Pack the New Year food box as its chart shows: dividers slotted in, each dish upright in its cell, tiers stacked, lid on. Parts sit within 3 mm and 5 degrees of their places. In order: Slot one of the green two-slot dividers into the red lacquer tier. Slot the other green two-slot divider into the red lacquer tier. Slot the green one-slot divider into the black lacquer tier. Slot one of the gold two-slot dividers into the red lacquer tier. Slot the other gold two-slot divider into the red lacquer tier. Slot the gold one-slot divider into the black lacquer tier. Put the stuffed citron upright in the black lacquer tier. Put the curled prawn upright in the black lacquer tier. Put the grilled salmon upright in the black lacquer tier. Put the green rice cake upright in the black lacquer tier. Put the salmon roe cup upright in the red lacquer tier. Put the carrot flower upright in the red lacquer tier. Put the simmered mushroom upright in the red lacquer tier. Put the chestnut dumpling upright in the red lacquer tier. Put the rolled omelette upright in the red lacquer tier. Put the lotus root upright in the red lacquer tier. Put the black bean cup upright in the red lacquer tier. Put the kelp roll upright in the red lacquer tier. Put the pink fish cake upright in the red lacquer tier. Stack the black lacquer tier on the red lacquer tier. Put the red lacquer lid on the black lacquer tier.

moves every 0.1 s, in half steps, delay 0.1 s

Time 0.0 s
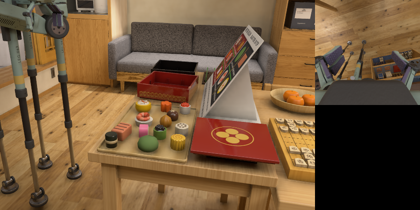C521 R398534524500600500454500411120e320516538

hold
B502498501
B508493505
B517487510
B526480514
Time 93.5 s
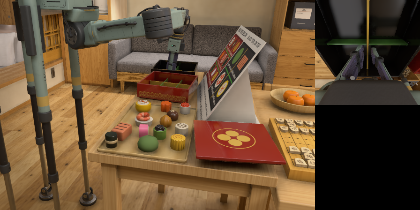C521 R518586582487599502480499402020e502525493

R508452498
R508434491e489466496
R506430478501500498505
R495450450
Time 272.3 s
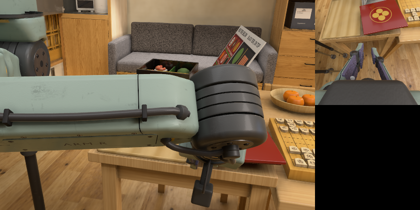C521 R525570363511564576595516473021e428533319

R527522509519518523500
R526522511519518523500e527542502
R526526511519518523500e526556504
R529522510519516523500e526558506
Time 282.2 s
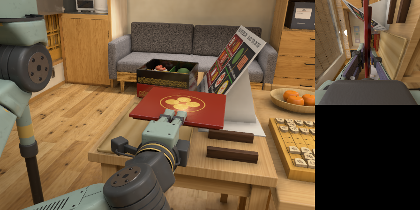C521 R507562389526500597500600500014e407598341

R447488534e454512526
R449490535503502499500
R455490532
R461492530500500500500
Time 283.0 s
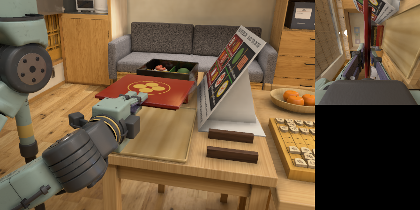C521 R489558402529500596500600500014e392603351

R487496511
R493498508
R498498503
hold
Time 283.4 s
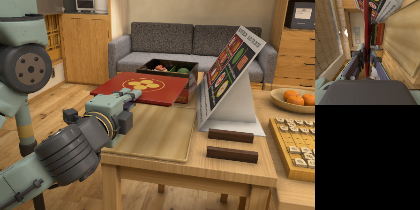C521 R486558404529500596500600500014e391603353

hold
hold
B500501500
B500504500
B500508500
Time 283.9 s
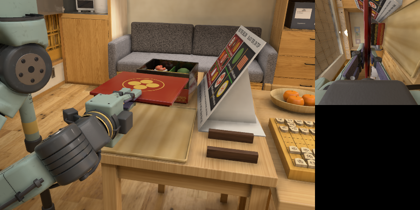C521 R486557404529500596500600500014e391603353

B500513500
B500518500
B500522500
B500526500
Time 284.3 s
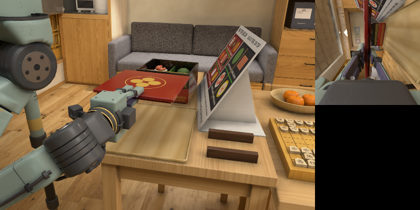C521 R488557411529500596500600500014e393603360

B499529500
B499532500
B499535500
B500538500
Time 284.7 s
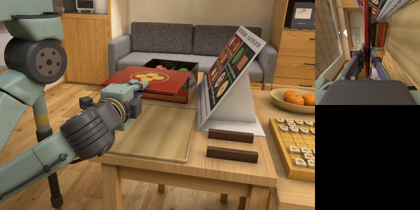C521 R491557425529500596500600500014e395603374

B500540501
B500541501
B499542500
B499544500
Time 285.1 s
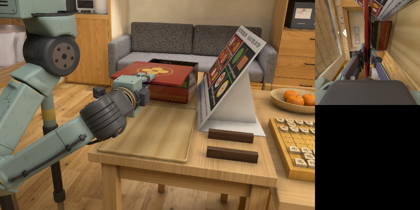C521 R494557442529500596500600500014e399603391

B499545500
B500544500
B500543500
B500541500
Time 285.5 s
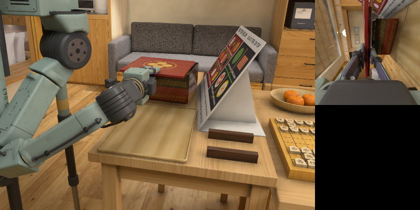C521 R498557461529500596500600500014e403603410

B499540500
B499538500
B500537500
B500535500
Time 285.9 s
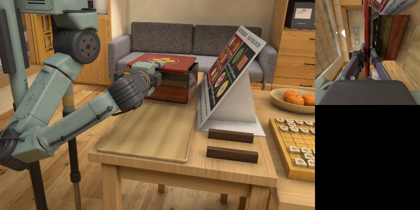C521 R502557477529500596500600500014e406603426

B500531500
B499526500
B499523500
B500520500
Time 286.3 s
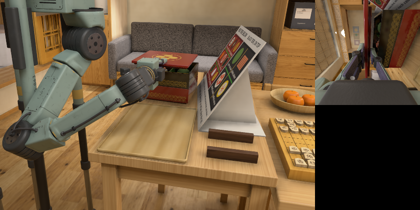C521 R504557489529500596500600500014e409603438

B500515501
B500511500
B500506500
hold
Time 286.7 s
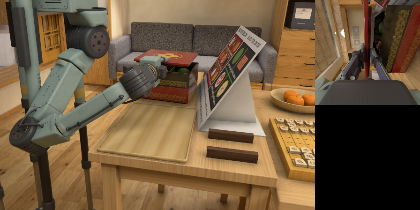C521 R505557495529500596500600500014e410603443

hold
hold
hold
hold
hold
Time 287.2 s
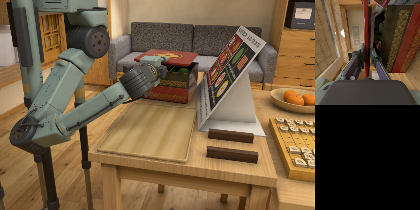C521 R505557494529500596500600500014e410603443

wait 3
R500500500
R501504498501500498500
R502508497499500497500
R504512498
R503516499497500498500
